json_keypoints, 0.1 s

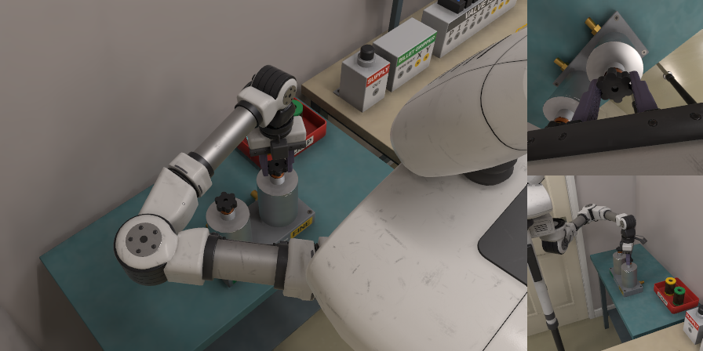R 589 -119 201, 0 0 -100, -57 -82 0, 40. Base. Camera 63 401 1091, 46 -42 -78, -71 -70 -4
{"arm": {"points": [588.7, -118.4, 321.2, 606.2, -93.9, 201.1, 571.6, -143.3, 201.2]}, "base": [0.0, 0.0, 0.000]}

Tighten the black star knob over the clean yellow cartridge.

{"arm": {"points": [589.7, -117.7, 321.2, 610.9, -87.4, 201.2, 568.9, -148.6, 201.2]}}
